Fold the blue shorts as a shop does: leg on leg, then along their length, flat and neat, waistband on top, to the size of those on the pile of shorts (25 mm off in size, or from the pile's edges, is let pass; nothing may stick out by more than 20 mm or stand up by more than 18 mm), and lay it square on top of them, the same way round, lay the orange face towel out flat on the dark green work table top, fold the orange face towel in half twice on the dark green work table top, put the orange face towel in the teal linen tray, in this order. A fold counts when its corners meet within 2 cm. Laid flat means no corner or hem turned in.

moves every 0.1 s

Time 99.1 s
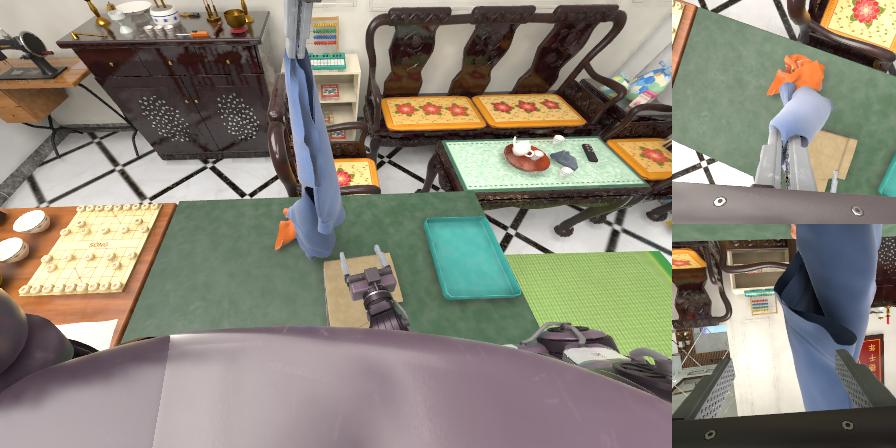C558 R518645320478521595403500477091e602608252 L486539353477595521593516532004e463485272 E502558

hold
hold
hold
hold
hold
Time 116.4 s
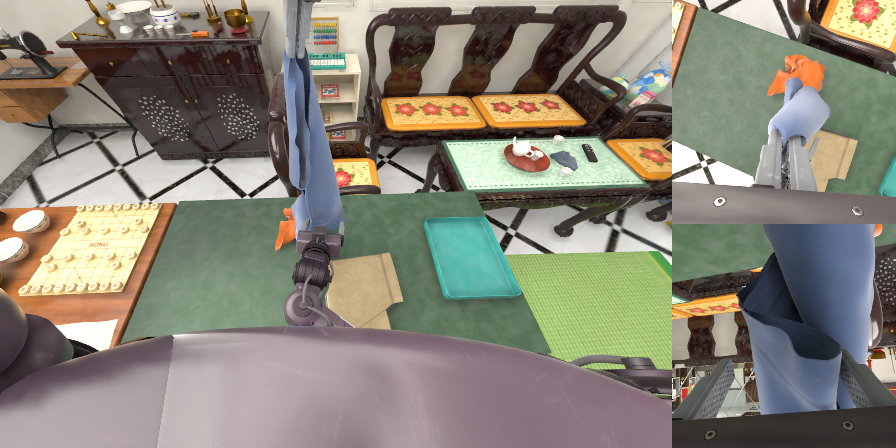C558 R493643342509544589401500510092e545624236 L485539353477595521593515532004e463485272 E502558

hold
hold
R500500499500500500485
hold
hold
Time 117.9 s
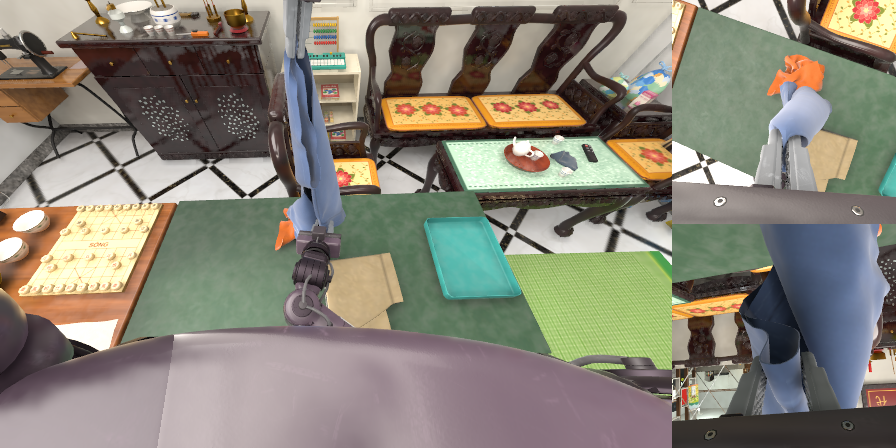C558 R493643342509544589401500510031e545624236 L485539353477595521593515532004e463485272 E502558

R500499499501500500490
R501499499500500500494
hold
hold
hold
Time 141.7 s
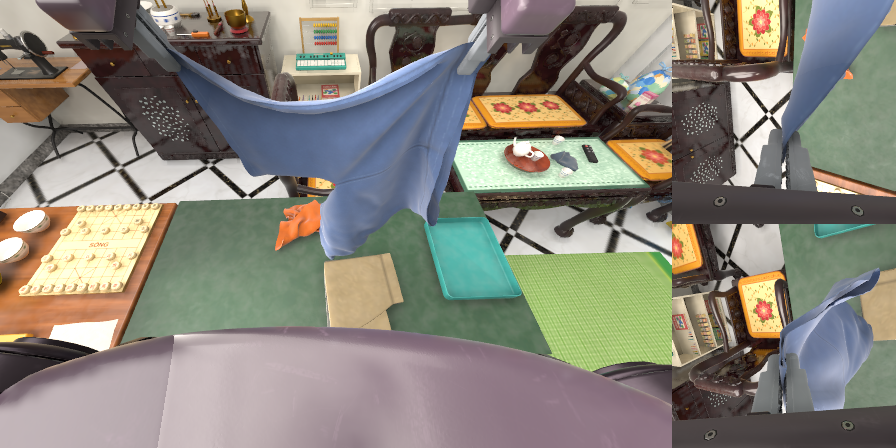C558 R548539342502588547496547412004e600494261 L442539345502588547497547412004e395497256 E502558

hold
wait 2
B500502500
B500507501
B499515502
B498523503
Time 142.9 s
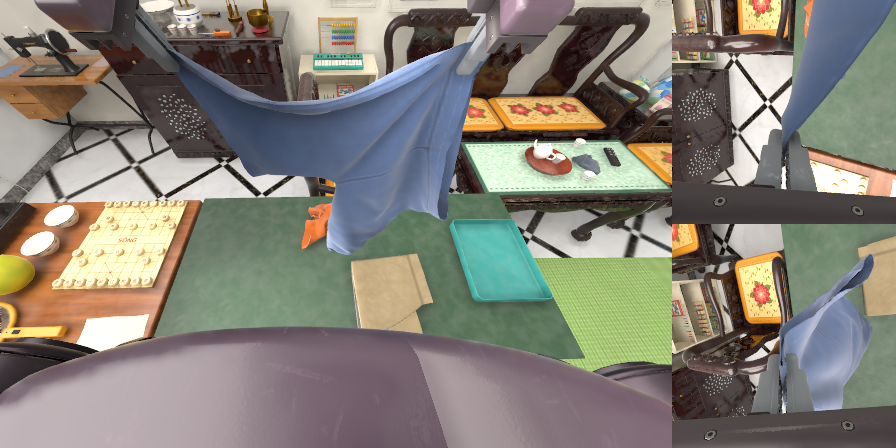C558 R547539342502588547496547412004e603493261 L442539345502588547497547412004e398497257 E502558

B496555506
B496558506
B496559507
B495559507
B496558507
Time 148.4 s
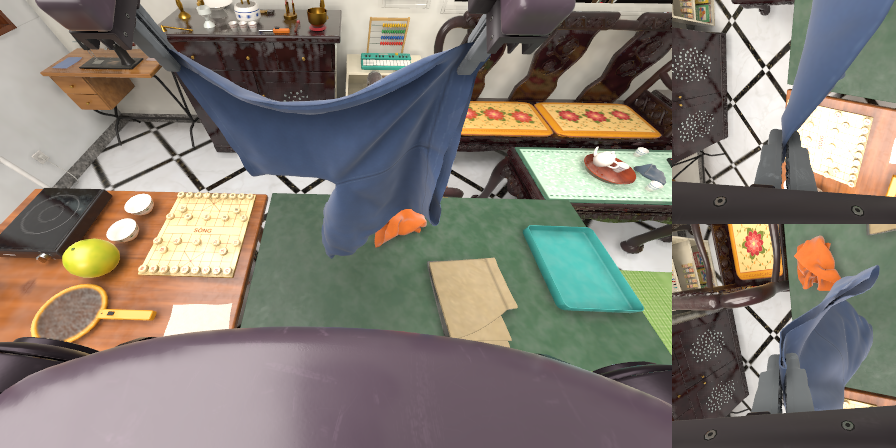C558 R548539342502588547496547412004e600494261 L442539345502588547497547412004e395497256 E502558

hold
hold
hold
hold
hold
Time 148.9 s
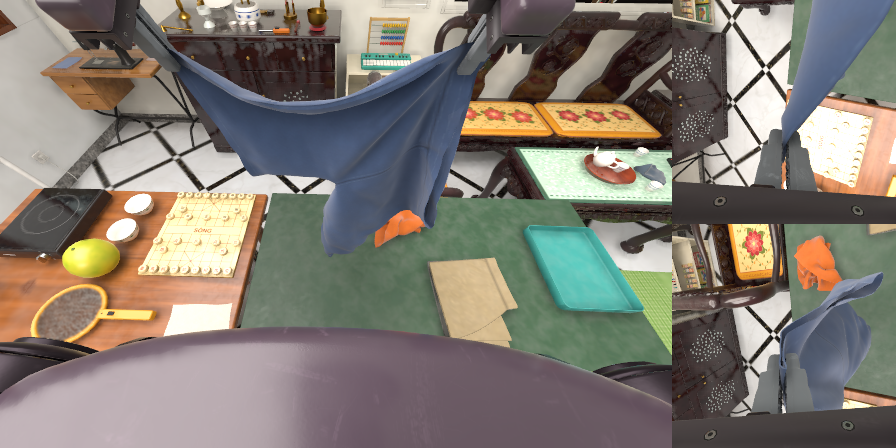C558 R548539342502588547496547412004e600494261 L442539345502588547497547412004e395497256 E502558

hold
hold
hold
hold
hold
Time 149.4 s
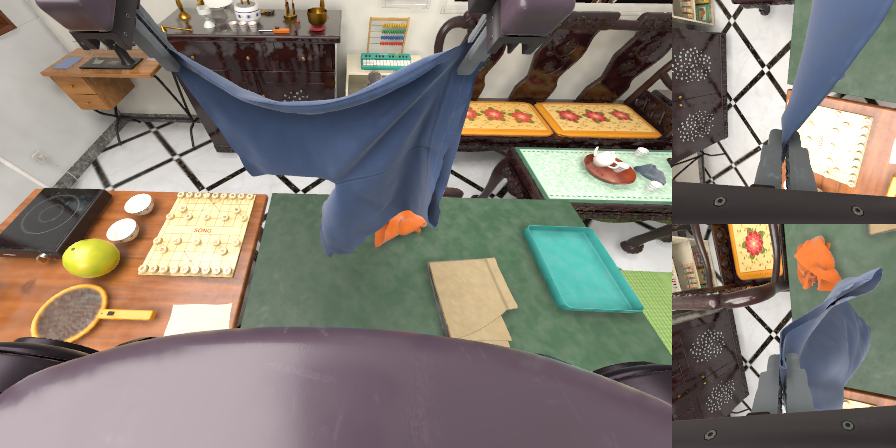C558 R548539342502588547496547412004e600494261 L442539345502588547497547412004e395497256 E502558

hold
hold
hold
hold
hold
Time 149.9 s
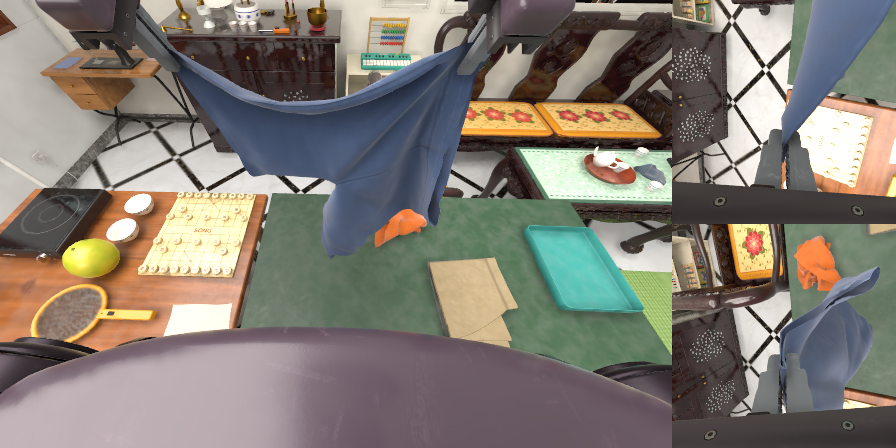C558 R548539342502588547496547412004e600494261 L442539345502588547497547412004e395497256 E502558

hold
hold
R497500502501500500500 L497498502501500500500
R494501507502500500500e493496502 L493497507502500500500
R490502512504500500500e489493502 L489497513504500500500
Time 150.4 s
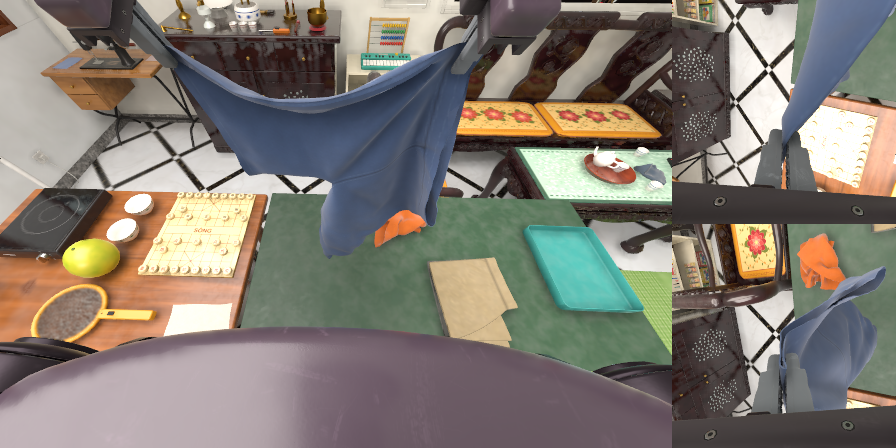C558 R546539344502588548496548412004e599493262 L440538347502588548497548412004e395497257 E502558

R486502516505500500500 L486497517505500500500e495507507
R485502517505500500500 L484496518505500500500e493511510
R485503517505500500500 L484496518505500500500
R485503517506499500500 L485496518505500500500
R487503516506499500500 L486495517506500500500
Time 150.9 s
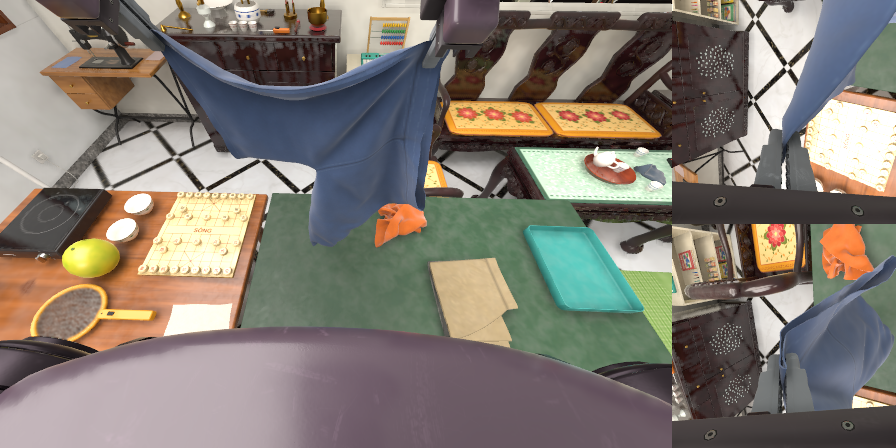C558 R537542355502583556497556417004e593491266 L431537358503583556497556417004e392501259 E502558

R488503516506500500500 L487495516506499500500
R487502516506500500500 L487495516505500500500e495510510
R486502516505500500500 L486495517505500500500
R486503518505500500500e484499511 L485496517505500500500
R486504518505500500500 L486496517505500500500
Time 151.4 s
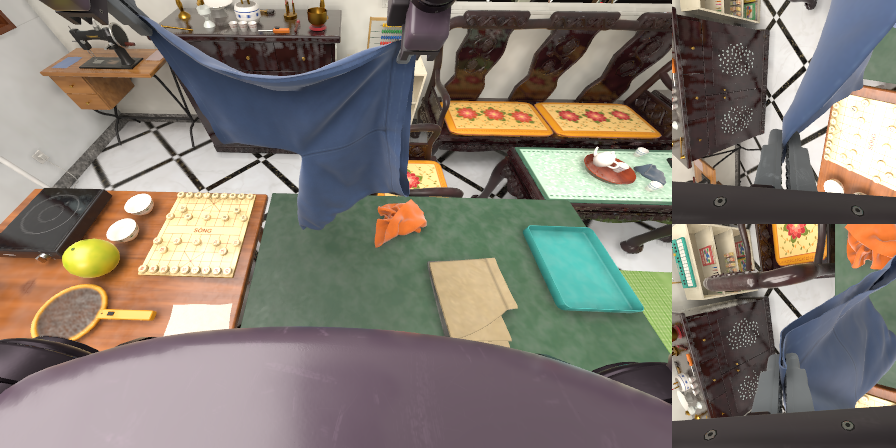C558 R530544364503578563497563422004e586491272 L424535367503578563497563422004e389506262 E502558

R486503517506500500500 L487495516506500500500e496510509
R487503515506500500500e488506516 L486494516506499500500
R488503516505500500500 L486495517505499500500
R488503516505500500500 L487495518505500500500
R488503517506500500500 L487495518506500500500
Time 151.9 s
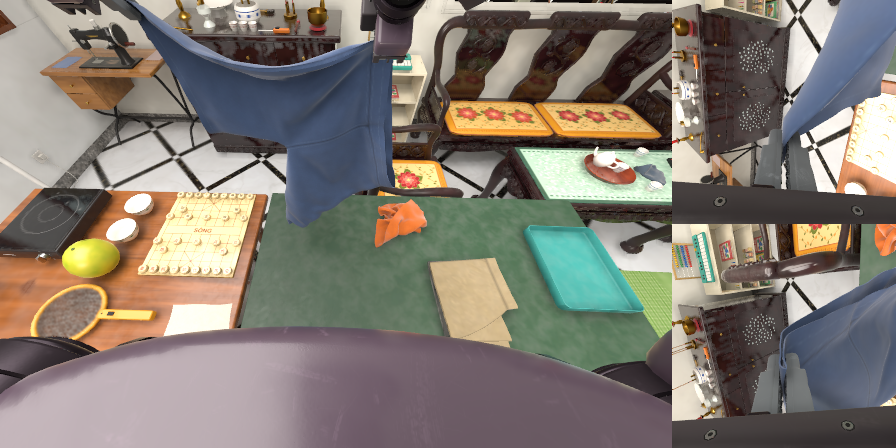C558 R522546374503572570497570428004e579493279 L416533378503572570498570428004e388509265 E502558

R487502517506499500500 L486495517506500500500e498510509
R486502517505499500500 L486495516505500500500
R486502516505500500500 L486496516505500500500
R487503516506500500500 L487495517506500500500
R488503517506500500500 L486495517505500500500
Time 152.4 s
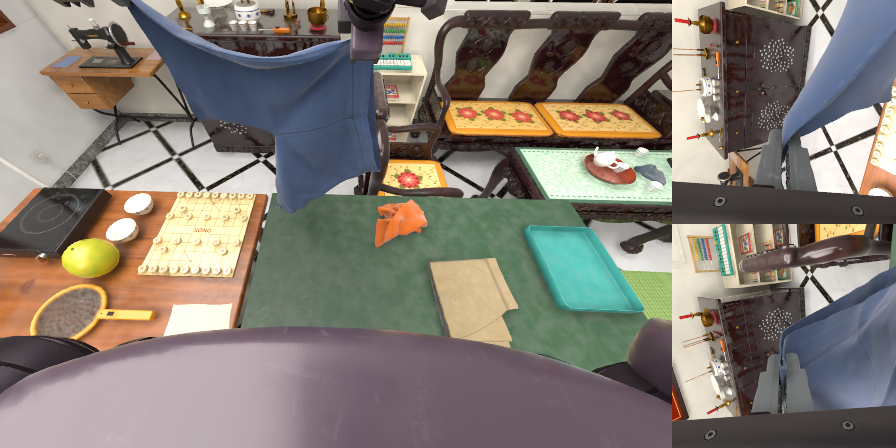C558 R514548384503564576498576436004e571495285 L408531388503564576498576436004e387513267 E502558

R488503517505500500500 L486495517505500500500
R487502517505500500500 L487495517506500500500
R487501516506500500500e479506509 L487495517506499500500
R487501515506500500500 L487494516505499500500
R487502515506500500500 L487493516505500500500
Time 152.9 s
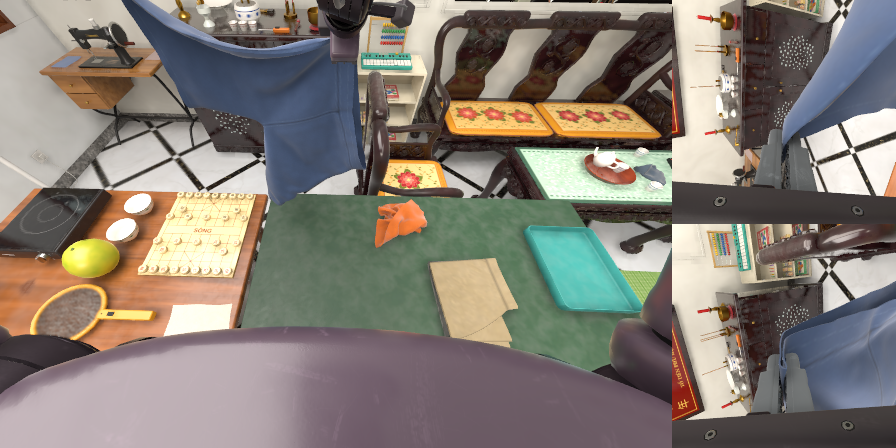C558 R506550395503556582498583444004e562499289 L399529400503557582498582443004e388514271 E502558

R487502515505500500500 L487493516505500500500
R487501516505500500500 L487494516505500500500
R487502517506500500500 L486495516506500500500
R488502516506500500500 L486494515506500500500
R490501512504500499500 L489495512504500500500
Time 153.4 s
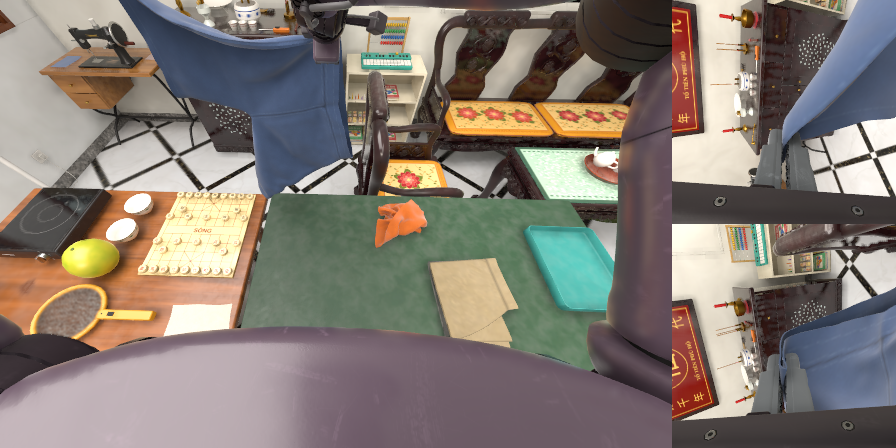C558 R498552405504549587498587451004e552505294 L390527409503549587498587451004e390516275 E502558

R494500507503500500500 L493495508503500500500
R498499502 L498496503
R502499498501500500500
R503498497
hold
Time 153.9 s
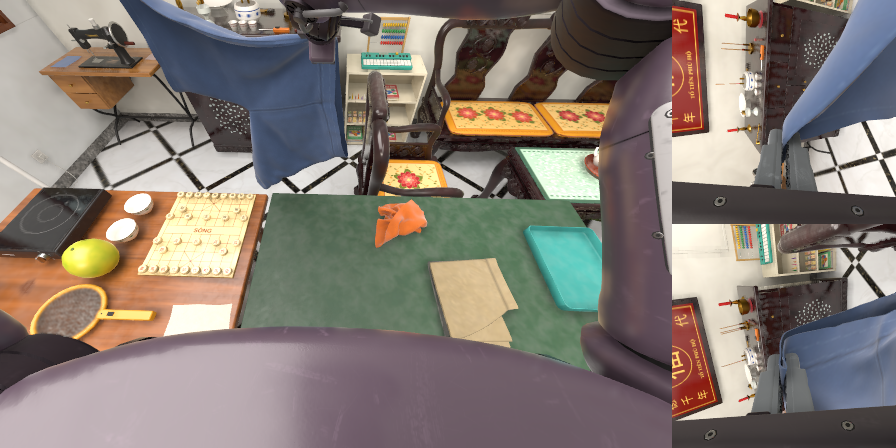C558 R496552407504547588498588453004e549507295 L389526411503547588498588453004e391516277 E502558

hold
hold
R502500498
hold
hold
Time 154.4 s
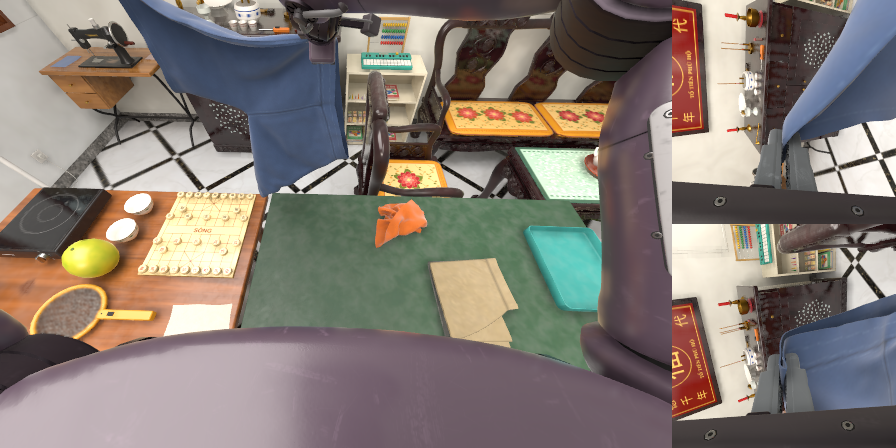C558 R496552407504547588498588453004e549507295 L389527412503547588498588453004e392516277 E502558

hold
hold
R502499498
hold
hold
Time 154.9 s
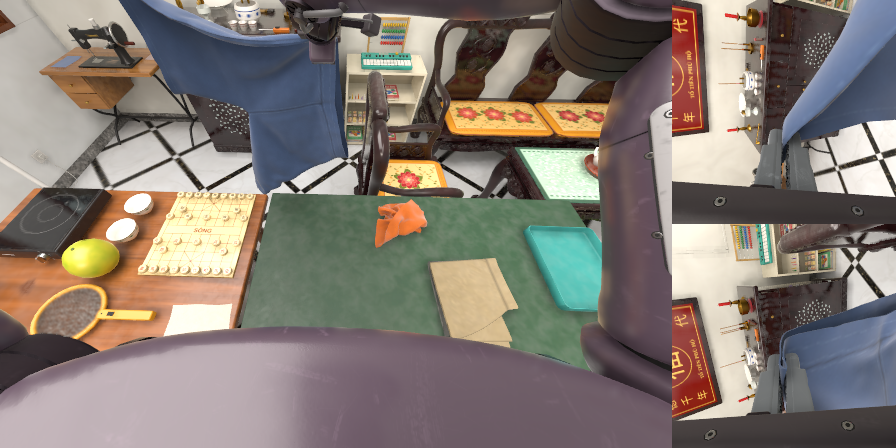C558 R496552407504547588498588453004e549507295 L389527412503547588498588453004e391516277 E502558

hold
hold
hold
hold
hold
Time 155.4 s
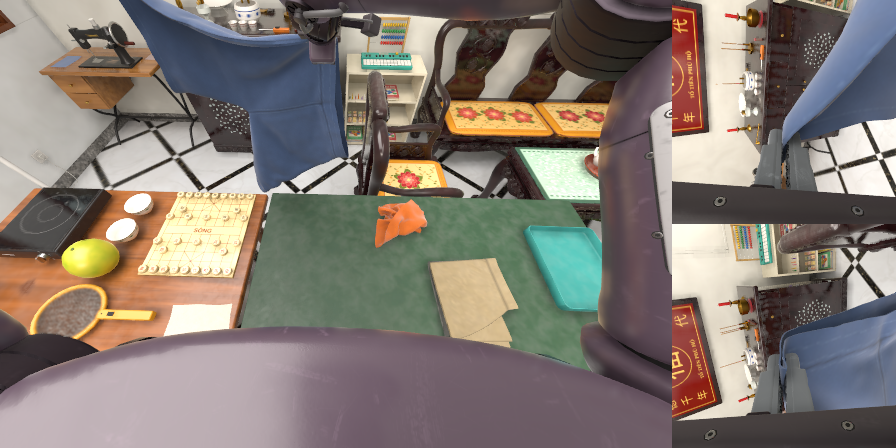C558 R496552407504547588498588453004e549507295 L389527412503547588498588453004e391516277 E502558

hold
hold
hold
hold
hold
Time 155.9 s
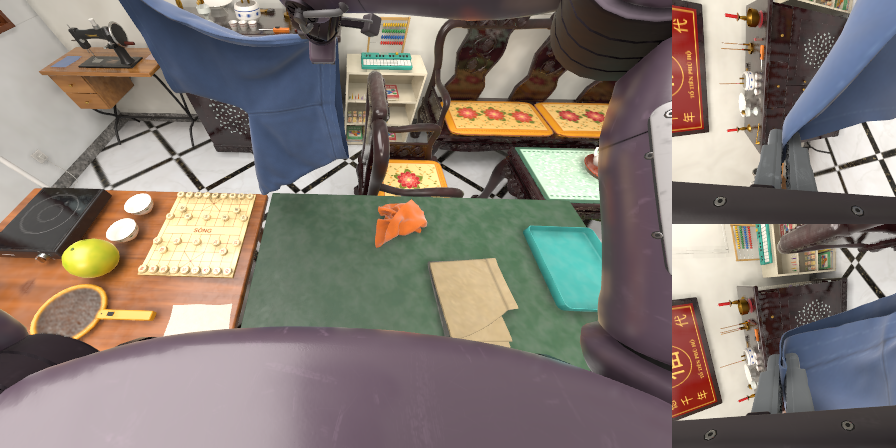C558 R496552407504547588498588453004e549507295 L389527412503547588498588453004e391516277 E502558

hold
hold
hold
hold
hold
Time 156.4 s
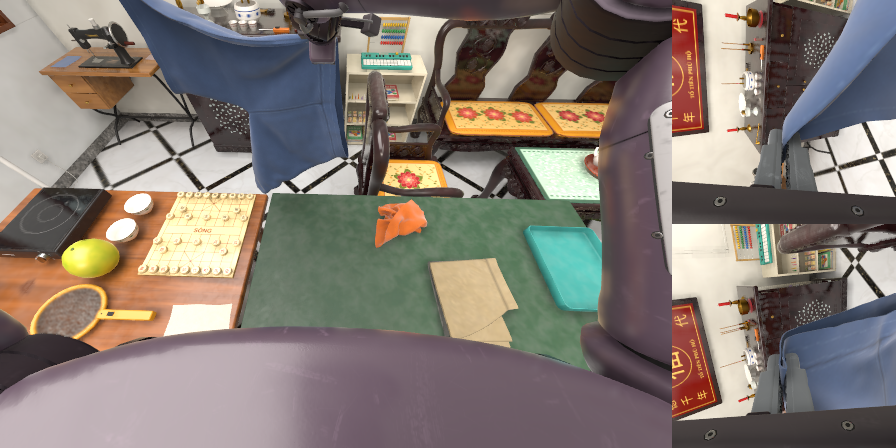C558 R496552407504547588498588453004e549507295 L389527412503547588498588453004e391516277 E502558

hold
hold
hold
hold
hold
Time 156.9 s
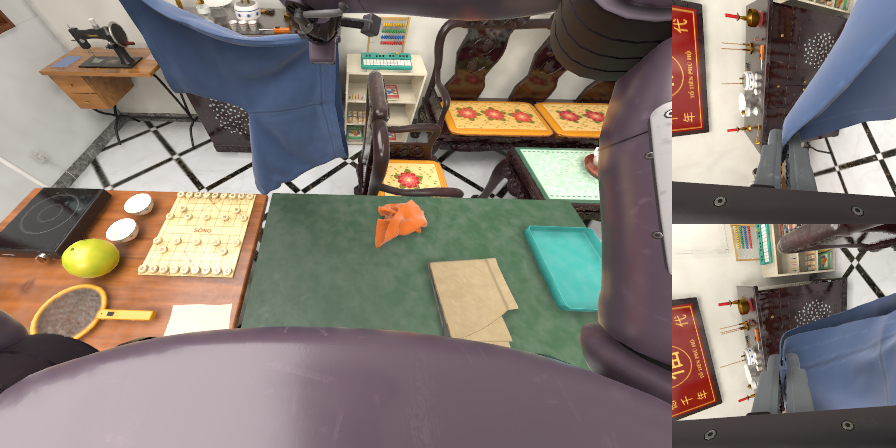C558 R496552407504547588498588453004e549507295 L389527412503547588498588453004e391516277 E502558

hold
hold
hold
hold
hold
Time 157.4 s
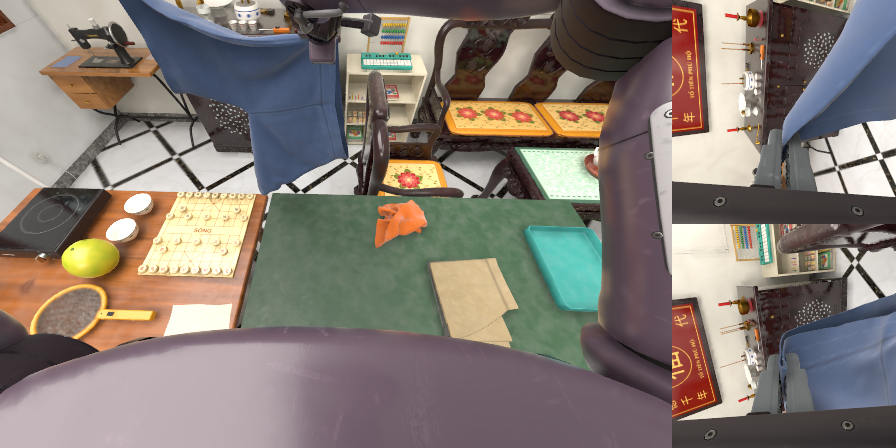C558 R496552407504547588498588453004e549507295 L389527412503547588498588453004e391516277 E502558

hold
hold
hold
hold
hold
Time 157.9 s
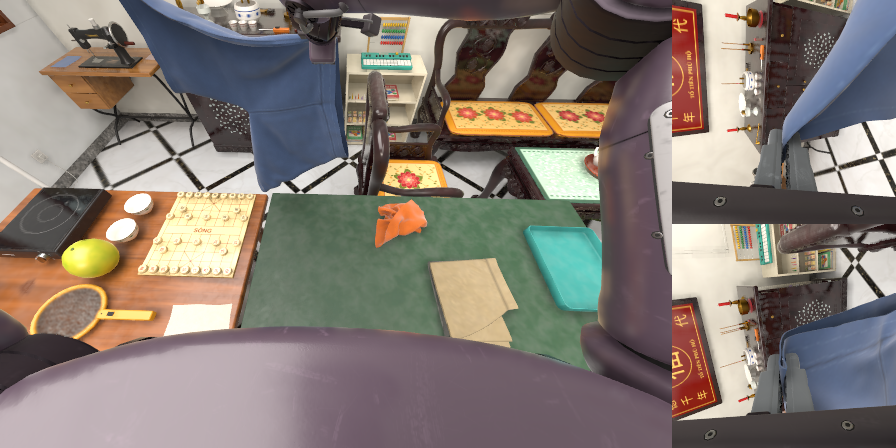C558 R496552407504547588498588453004e549507295 L389527412503547588498588453004e391516277 E502558

hold
hold
hold
hold
hold
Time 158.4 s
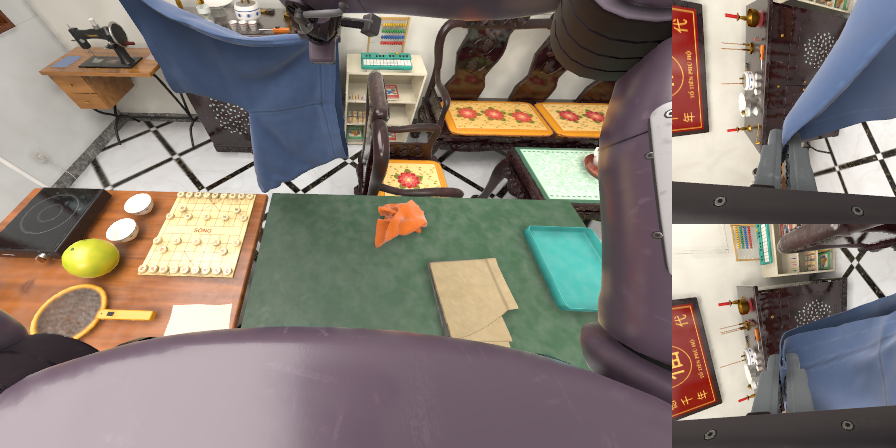C558 R496552407504547588498588453004e549507295 L389527412503547588498588453004e391516277 E502558

hold
hold
hold
hold
hold
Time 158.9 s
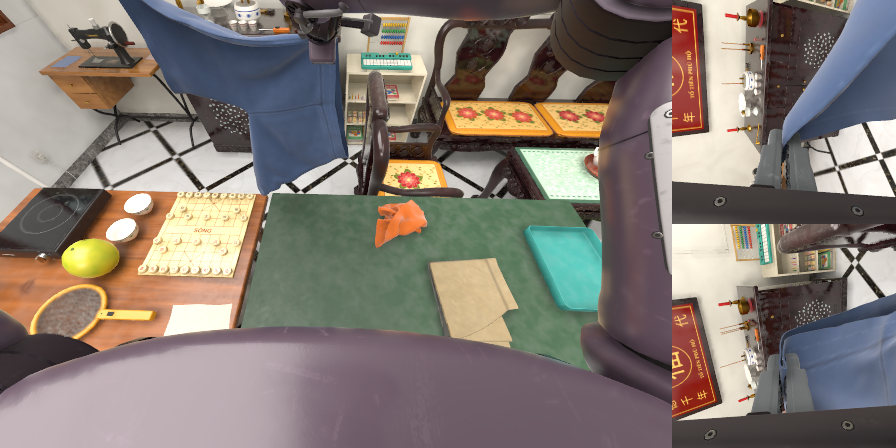C558 R496552407504547588498588453004e549507295 L389527412503547588498588453004e391516277 E502558

hold
hold
hold
hold
hold
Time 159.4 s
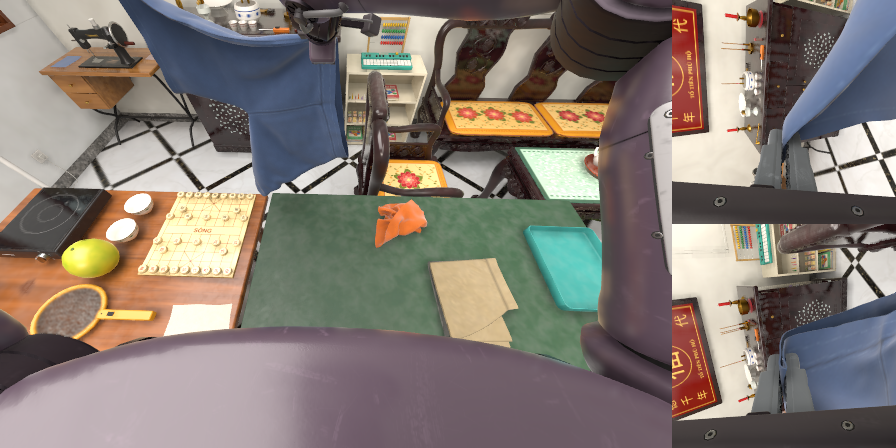C558 R496552407504547588498588453004e549507295 L389527412503547588498588453004e391516277 E502558

hold
hold
hold
hold
hold
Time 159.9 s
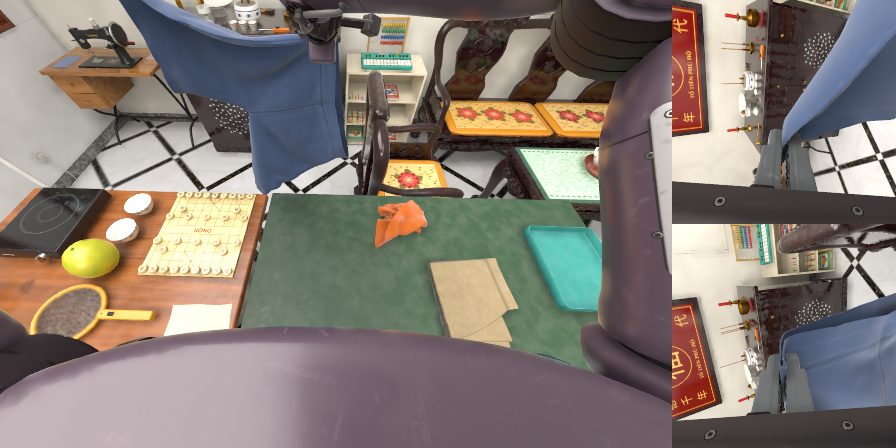C558 R496552407504547588498588453004e549507295 L389527412503547588498588453004e391516277 E502558

hold
hold
hold
hold
hold
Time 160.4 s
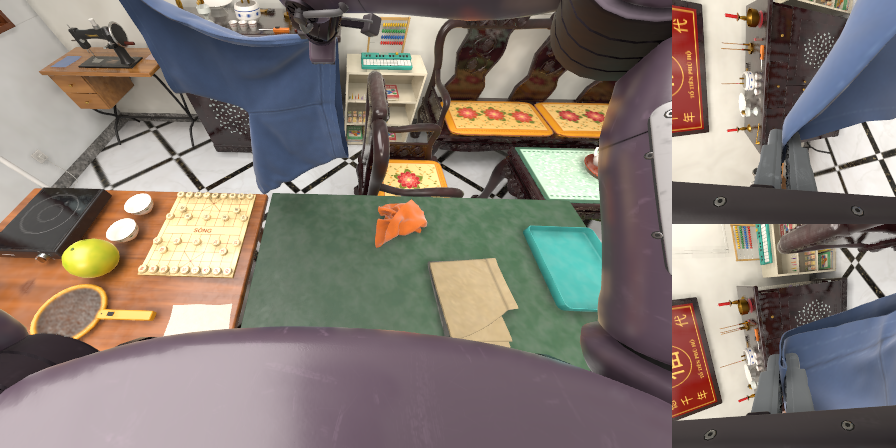C558 R496552407504547588498588453004e549507295 L389527412503547588498588453004e391516277 E502558

hold
hold
hold
hold
hold
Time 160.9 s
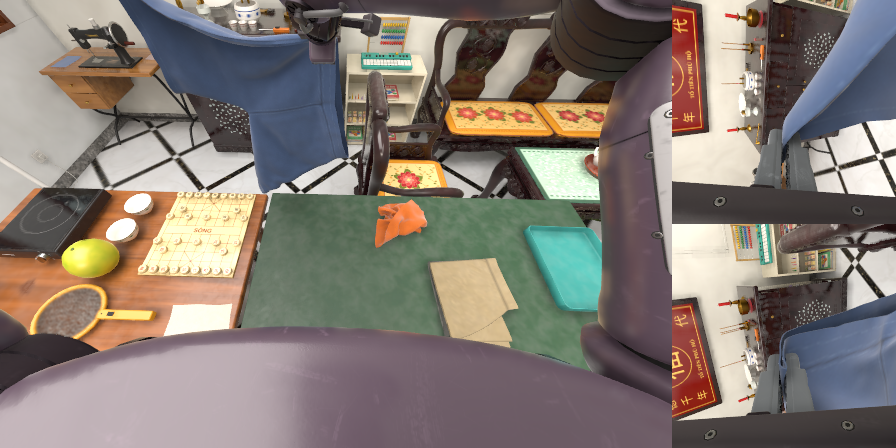C558 R496552407504547588498588453004e549507295 L389527412503547588498588453004e391516277 E502558

hold
hold
R506505499 L506504499501500500500
R511512500501500500500 L511510500
R516519502 L515516502501499500500
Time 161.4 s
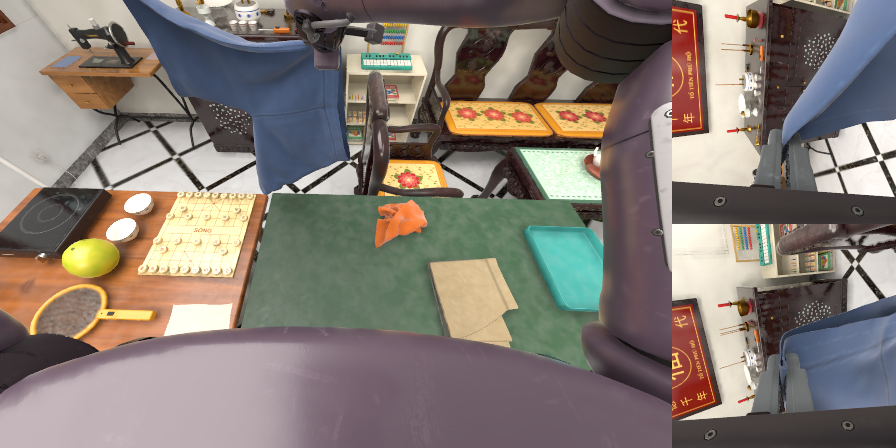C558 R499556408504547588499588453004e551507296 L392530412503547588498588453004e391518277 E502558

R519523503502499500500 L519520504502500500500
R521526503 L520524503502500500500e498508503
R521526503e515516510 L520524501
R520526501501500500500 L518524499502500500500
R519526499502500500500 L517526498
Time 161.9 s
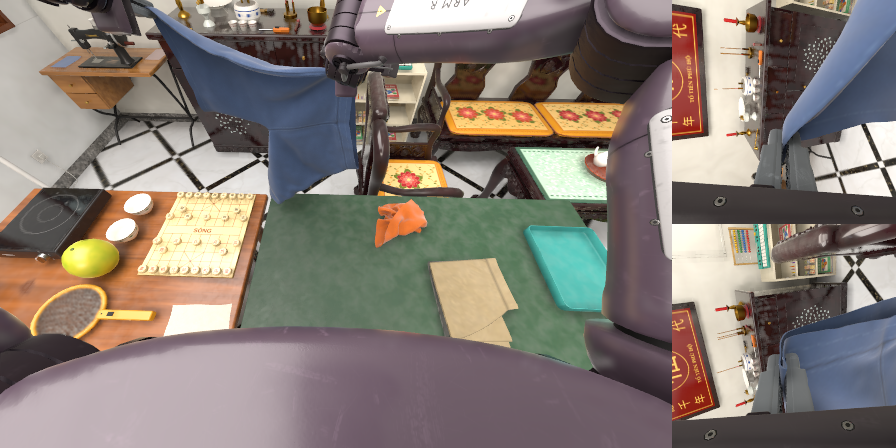C558 R508570410503545589499589455004e560513299 L400542414503544590499590456004e388522277 E502558

R517527496 L515527495
R515530493500500501500e515519509 L514529491
R514532488498500501500e518523509 L513531486498500500500
R513534484497500500500 L513533484497500500500
R511535481497500500500 L511534481497500500500
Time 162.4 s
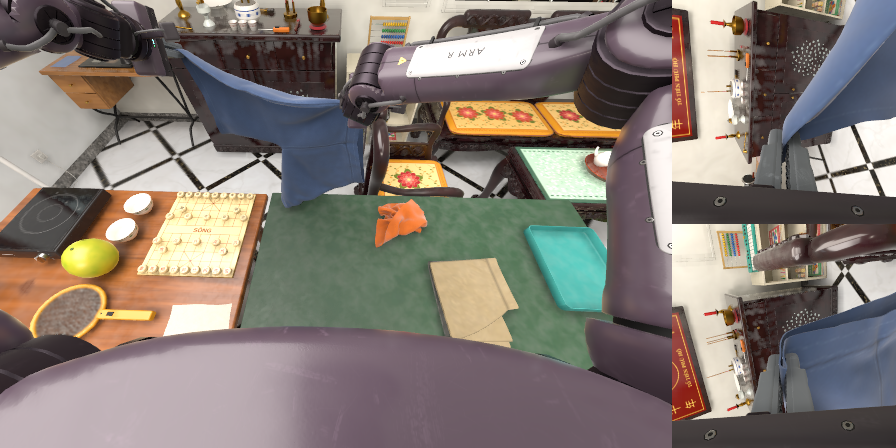C558 R516587406503547588499588453004e570520302 L408559410503546589499589454004e384528274 E502558

R509536479497500500500 L508536478496500500500
R508537477496500500500 L507537477496500500500
R509538477496500500500e512522506 L508536478496500500500
R510538478496500500500 L509537478496500501500
R509538478496500500500 L510537478497501501500
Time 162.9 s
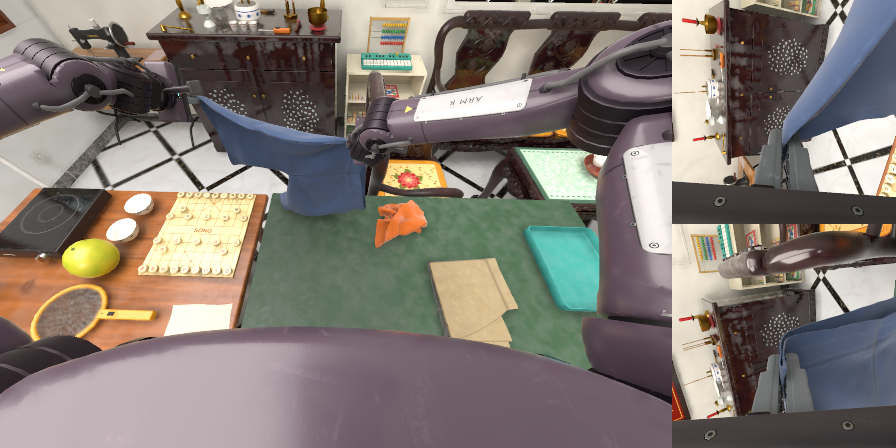C558 R520611394503554584499584446004e576530305 L412583398502553585498585447004e380535270 E502558

R509537477497500500500 L510537476496501500500e495516495
R508535477497500501500e509522502 L509534475496500500500
R508536475496500500500 L508533475497500500500
R507536474496500500500 L509532474497500500500
R507535473497500500500e508523501 L508533472496500500500
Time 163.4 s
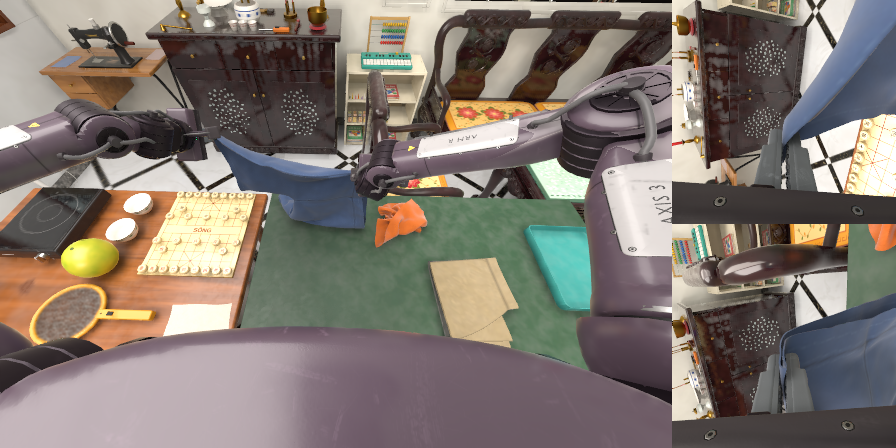C558 R524630381502559580498581441004e581539305 L416601385503559581498581441004e376542265 E502558

R508534472497500500500e511526499 L507535471496500500500e495511493
R508534472496500501500 L506534470497500500500
R507533471496500500500 L506533469497500500500
R506532469497500500500e507522497 L506531470497500500500
R506532468497500500500 L506531470496500500500e498509493
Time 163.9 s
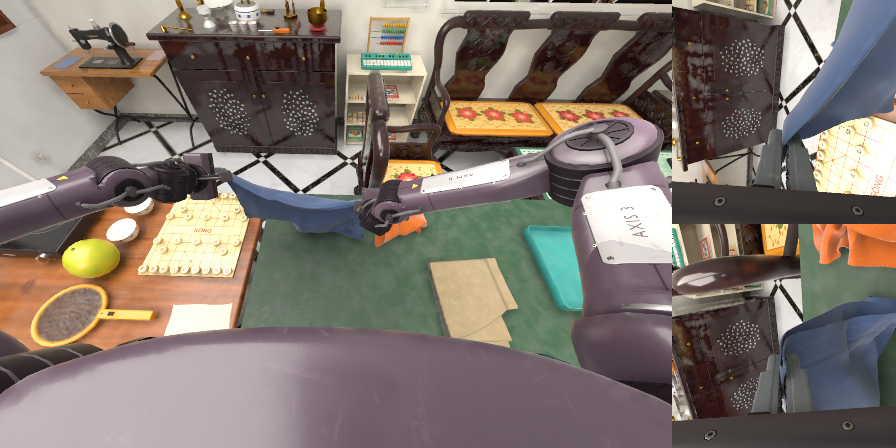C558 R527648367502564577498577436004e586552304 L419620371503563577498577437004e374548259 E502558

R507532468496500500500 L507532469496500500500
R506531468496500500500e507522495 L507533469496500501500
R505530468497500501500 L506532469497500500500e499506495
R506531468497500501500 L506532468497501500500
R505529470497500500500e502519495 L505531468497500500500
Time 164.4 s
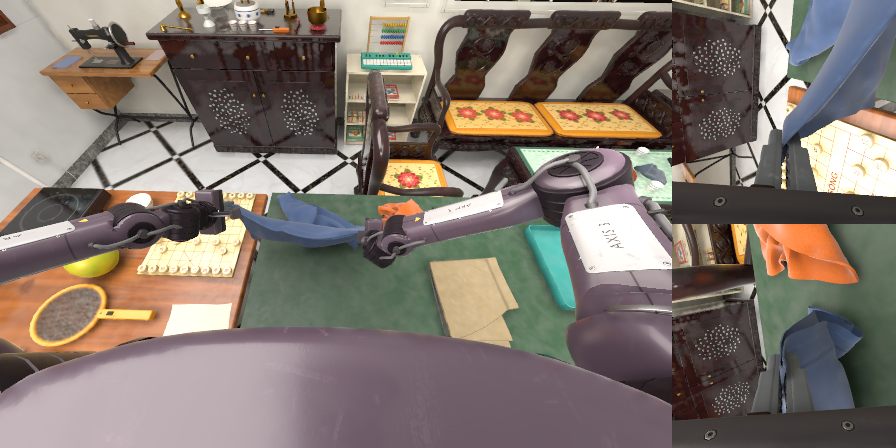C558 R530666349502569572498572431004e589562302 L422639353503569572498572431004e372552254 E502558

R505528472496500500500 L505528469497500500500e501505498
R505529471497500500500 L505529469497500500500
R504528471498500500500e495517497 L504530468498500500500
R503526472498500500500e497518495 L503529468498500500500e501508501
R503525472498500500500 L503530467
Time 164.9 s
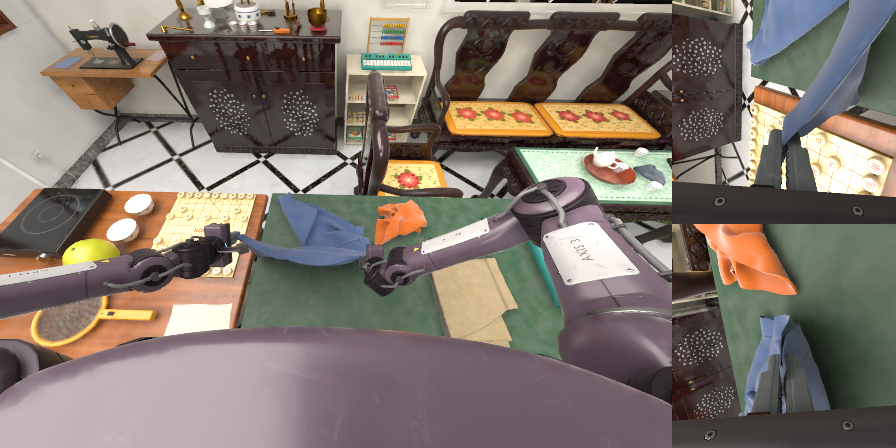C558 R531683334503573568498568427004e588572300 L424656336502573569498569427004e372555253 E502558

R502524473498500500500 L503529466498500500500
R501522473 L502526469e502511503
R502524471498500501500 L501527468499500501500
R502523471 L500527468498500501500
R502522472498500500500 L501527470e504515505
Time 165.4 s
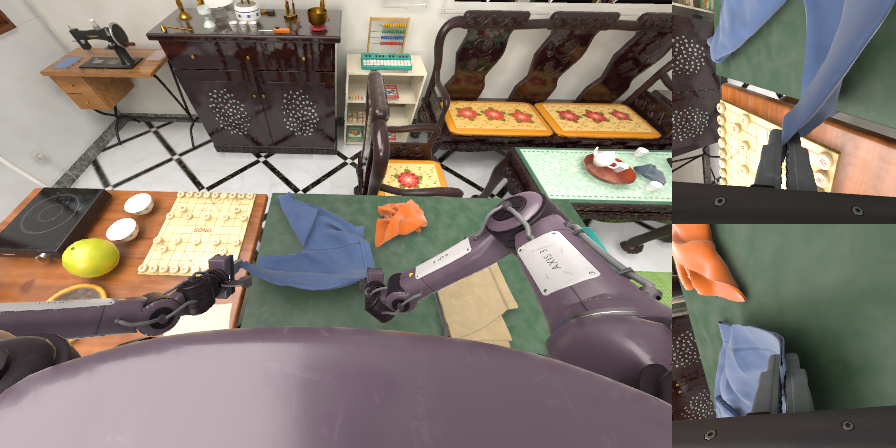C558 R532696319502575566497566425004e582580299 L424671319502575566498566425004e373561255 E502558

R501521473e493517493 L502528470499501500500
R502518478498500500500e500518490 L501527470498500500500
R503515481e504516489 L500524472
R503512484499500500500e504513490 L500523472499500500500e506518502
R502510485499500500500e503512491 L501524473
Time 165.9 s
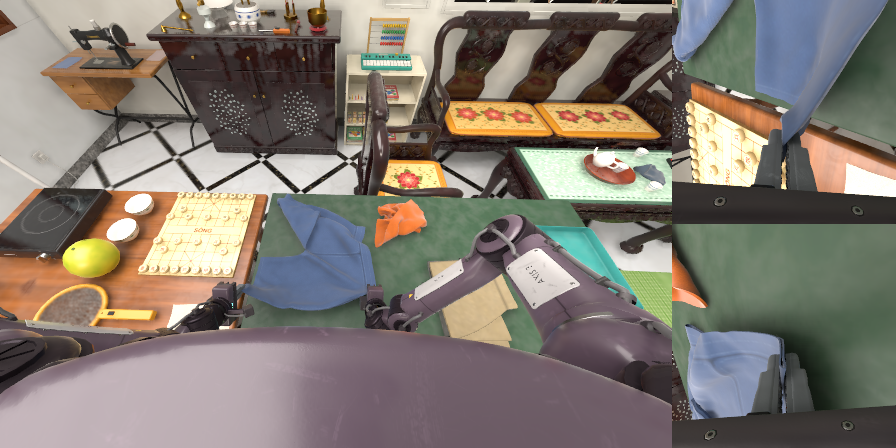C558 R532705309503577564498564423004e581590295 L424686304502576565498565424004e376571257 E502558

R501508488 L500523473499500500500e506520497
R501506491499500500500e501507494 L500522474
R500505492 L500521474499500500500
R500505493499500501500 L501520475
R500505493 L500521475499500501500
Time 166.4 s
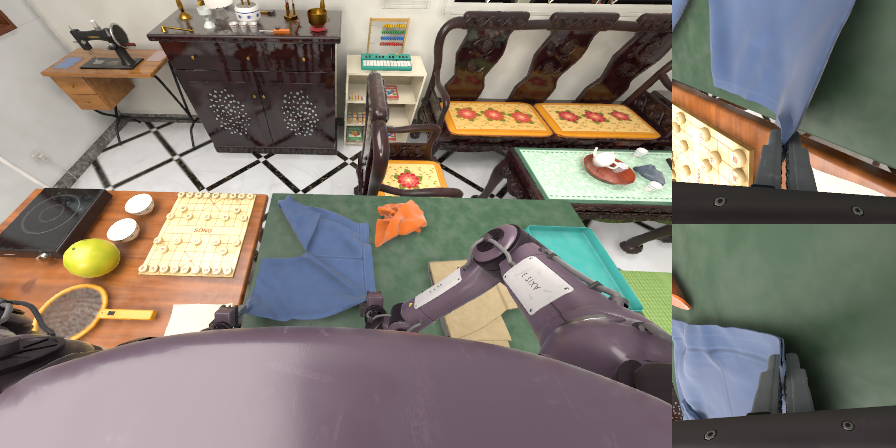C558 R532709305502578563497563422004e581594292 L424699290502577564498564423004e380582256 E502558

R500504493499500500500 L500521474
R501504492 L500522474499500500500e508519491
R501504493499500500500 L500522475
R501503494 L500517480
R501502496 L501511485499500500500
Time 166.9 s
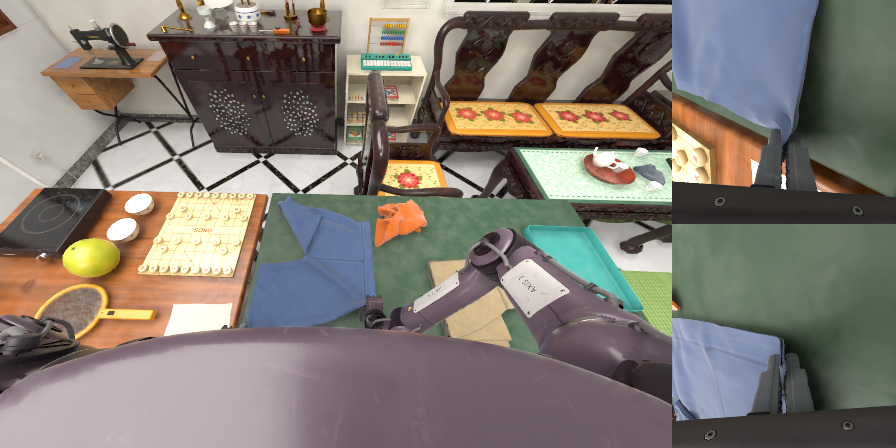C558 R532710302502578562497562422004e580595291 L423710279502578563498563422004e385592253 E502558

R501501497e503502496 L501505492
hold
hold
hold
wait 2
R500499500
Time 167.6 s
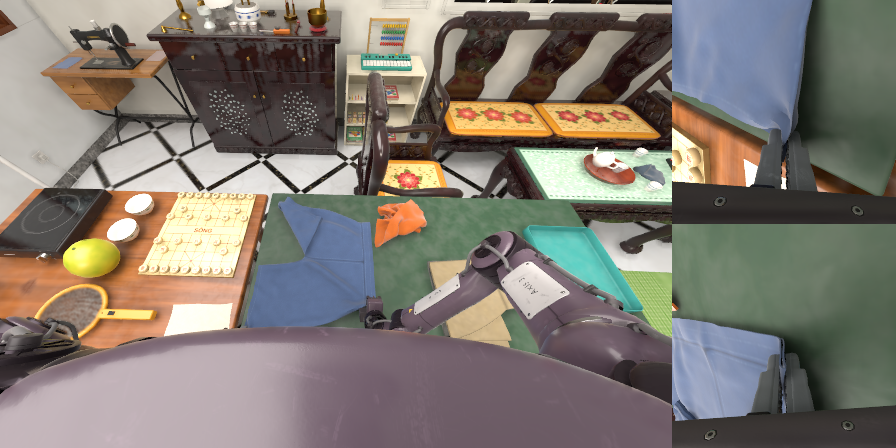C558 R532711301502578562497562422004e580596290 L423711277502578562498562422004e386593252 E502558

hold
hold
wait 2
R501498499500500500514 L501498499500500500507
R501497499500500500519e505500499 L501497499500500500518
R501496499 L500496499
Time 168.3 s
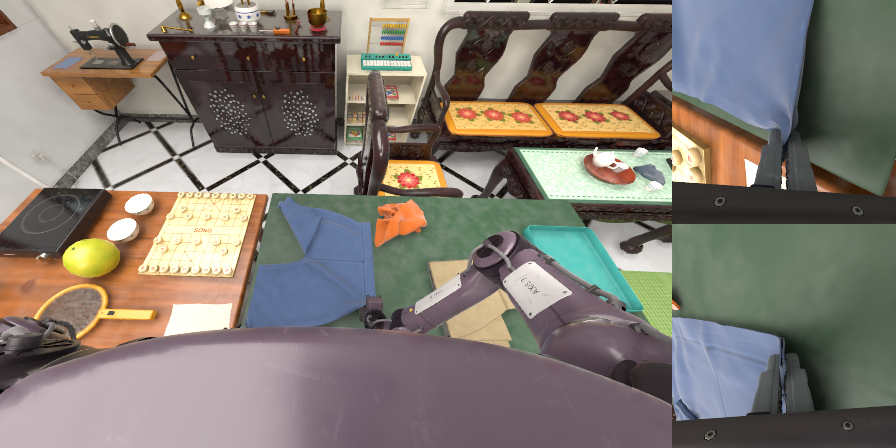C558 R532710302502579562497562422007e581596290 L423710277503579562498562421009e386593252 E502558

R501496498e506500497 L500496499
L501497499
L502499498500500500503
R500498495 L501498494
R500497490500500500508 L501497490500500500506
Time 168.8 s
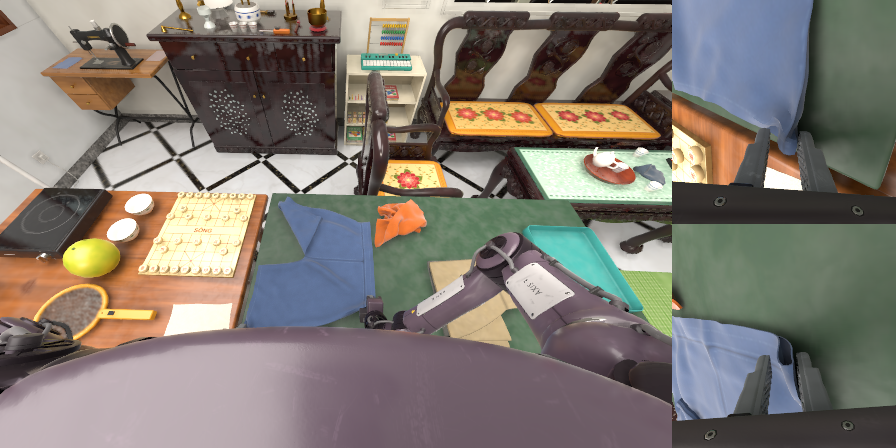C558 R532709301502579562497562421023e582596289 L423709276502579562498562421025e385592252 E502558

R499495485e502503496 L500495484
R499493481500500500505e507506492 L500493480500500500504
R500487483499500500500 L500487481
R501481488498500500503e512494500 L501480487499499500504
R502472496496500501500 L501472494496498498500
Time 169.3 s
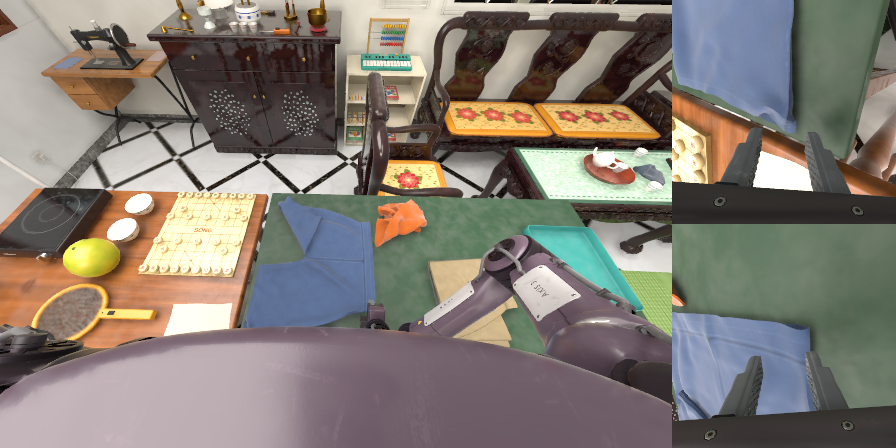C558 R531701293502580559497559420039e586596288 L423702268502580560499560420039e383589250 E502558

R502465501493500501503 L502465499494497497503e479462492
R501460505493500500500 L503459501494497497500
R500459505493500500500 L504457503494498496500
R500462506493500501500 L503461508495498496500
R502466508494500501500 L502467513496498496500
